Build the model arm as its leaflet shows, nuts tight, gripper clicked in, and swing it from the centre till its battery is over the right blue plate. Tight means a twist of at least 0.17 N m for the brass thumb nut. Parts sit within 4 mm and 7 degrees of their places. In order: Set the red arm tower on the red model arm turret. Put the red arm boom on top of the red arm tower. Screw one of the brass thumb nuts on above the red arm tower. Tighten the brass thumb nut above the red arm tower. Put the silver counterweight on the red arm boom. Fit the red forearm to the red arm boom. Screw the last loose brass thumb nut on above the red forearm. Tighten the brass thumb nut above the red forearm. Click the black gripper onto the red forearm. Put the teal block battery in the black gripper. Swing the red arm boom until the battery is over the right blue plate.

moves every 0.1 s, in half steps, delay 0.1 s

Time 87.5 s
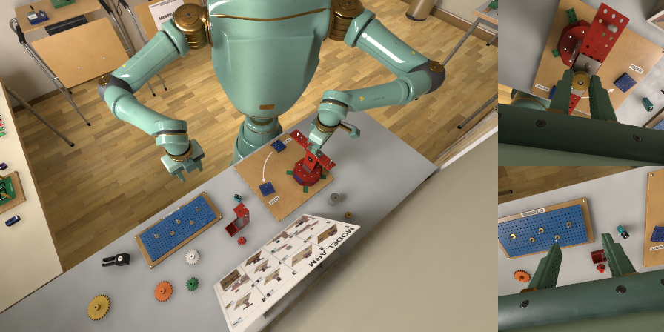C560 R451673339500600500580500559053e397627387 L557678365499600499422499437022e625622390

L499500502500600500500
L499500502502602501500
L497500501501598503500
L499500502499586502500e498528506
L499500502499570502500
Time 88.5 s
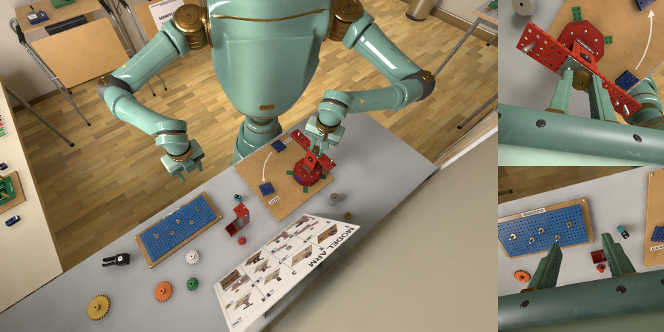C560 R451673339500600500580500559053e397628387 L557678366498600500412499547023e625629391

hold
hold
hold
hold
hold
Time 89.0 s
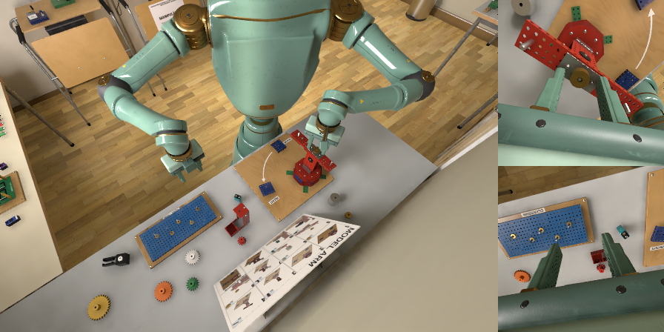C560 R451673339500600500580500559053e397628387 L556678366499600500412499548043e625629391

hold
L500482500
L503466497500498500520
L509464486500486500500
L517470472500472500500
L530480447502454501500
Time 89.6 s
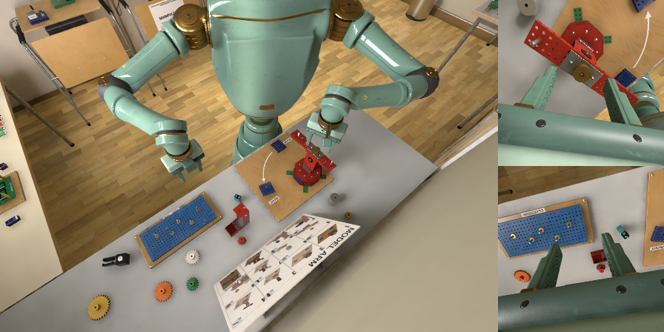C560 R451673339500600500580500559053e397628387 L557673365498600500410499544063e625625391

L543494424500438500500
L552520415500434500500
L556548416500436500500
L553574430500440500500
L547590447498442499500
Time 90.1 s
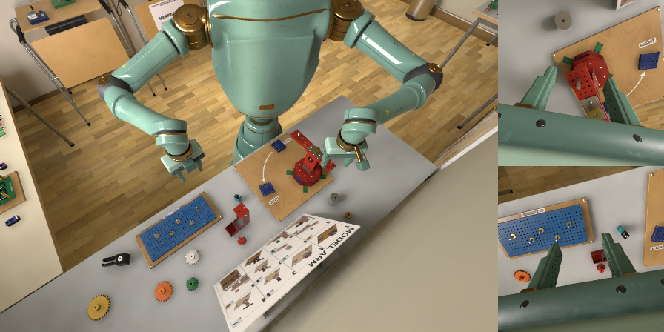C560 R451673339500600500580500559053e397628387 L569675345498600501400498492063e626624391

L540602461498446499500
L534608472499448497500
L524602486497452497500
L515590499496458499500
L507566511497470501500
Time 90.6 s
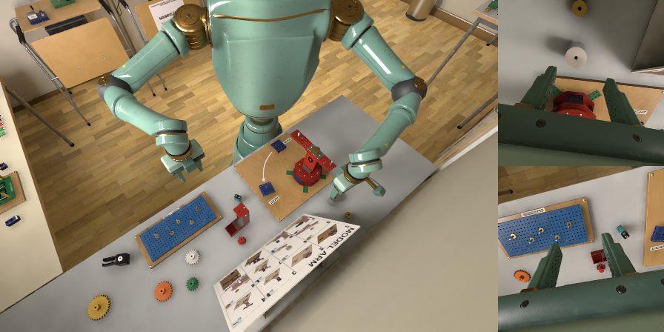C560 R451673339500600500580500559053e397628387 L579702334499600500417499444063e623636392

L502542513498482499500
L499520508498492499500
L499506504
L499500502
L499500502500500500500
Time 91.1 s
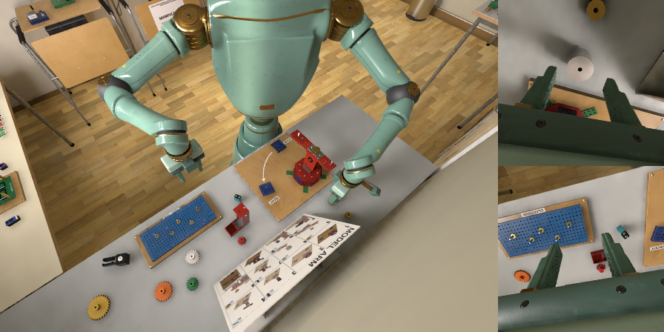C560 R451673339500600500580500559053e397628387 L580712336499600499427498432063e622641394

hold
L500508500
L502516501
L504530501
L504540501
L502540501
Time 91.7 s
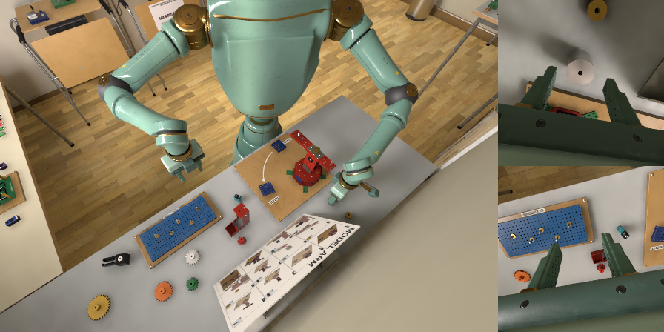C560 R451673339500600500580500559053e397628387 L581717336499600499427499432063e621644395

L499536502
L500524500
L500512500
L500504500
hold
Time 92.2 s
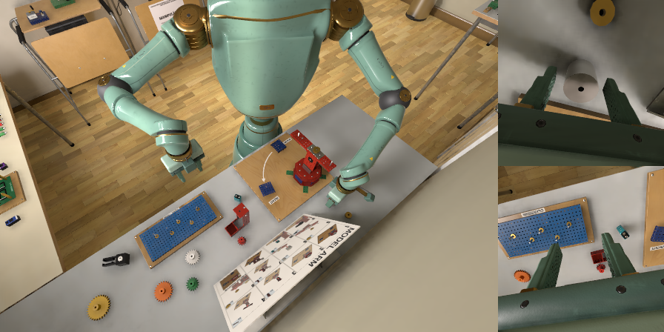C560 R451673339500600500580500559053e397628387 L581724336499600499427499432063e619647395

hold
L499498502500500500460
L500500500500500500460
L500500500500500500460
L500500500500500500490
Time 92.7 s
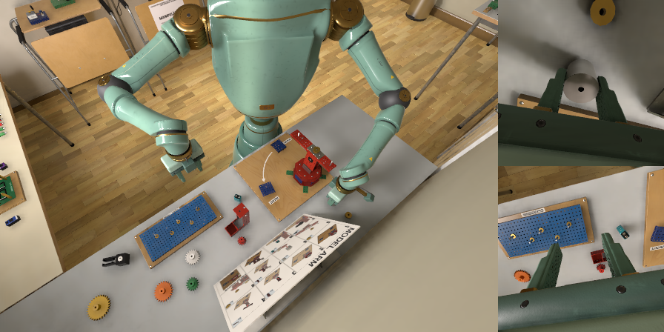C560 R451673339500600500580500559053e397628387 L581725336499600499427499432039e619647395

L500500500500500500490
L500500500500500500490
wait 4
L500488500
L501476503
L500456500
L498444499
L498448499
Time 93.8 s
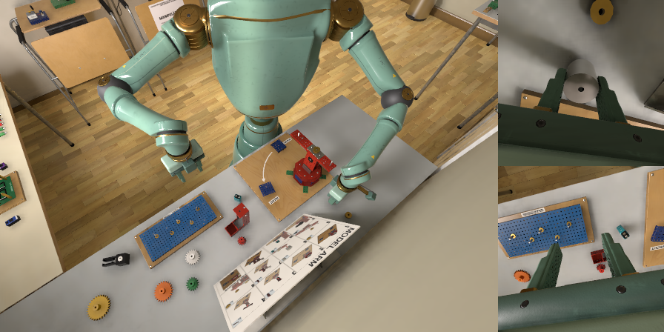C560 R451673339500600500580500559053e397628387 L581718336499600499427498432039e621643395

L500466500
L500482500
L500492500
hold
hold
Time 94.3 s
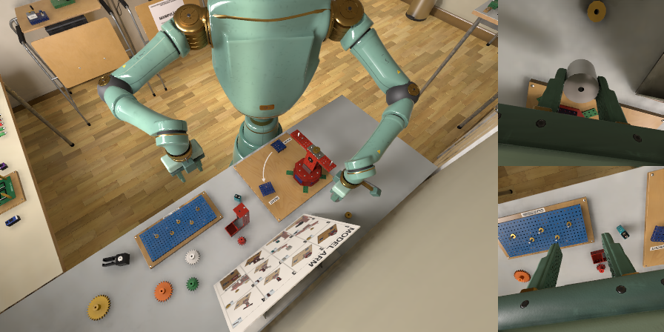C560 R451673339500600500580500559053e397628387 L581712336499600499427499432039e622641394

L501476496500514500500
L501452492500532500500
L498422493500554500500
L492398499500574500500
L487384506500584500500
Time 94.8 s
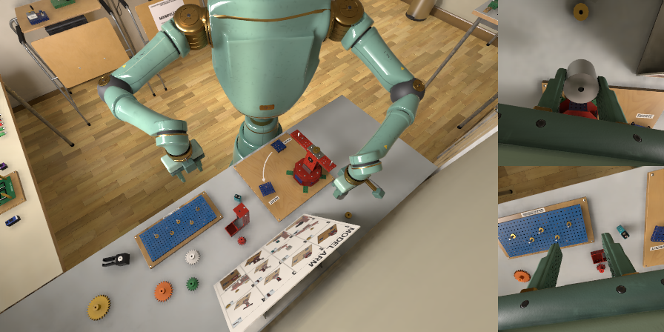C560 R451673339500600500580500559053e397628387 L580700335499600500410499457039e623637393

L483384513500590500500
L479394518500592500500
L475404521500592500500
L473420528502590501500
L472434537502590501500
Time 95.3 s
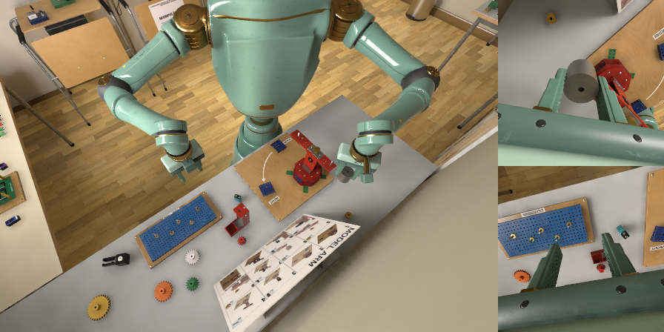C560 R451673339500600500580500559053e397628387 L575672339499600500408499540039e626626391

L473454544500582500500
L475470544500568500500
L481486536502548501500
L487496525502530501500
L492504516502516501500
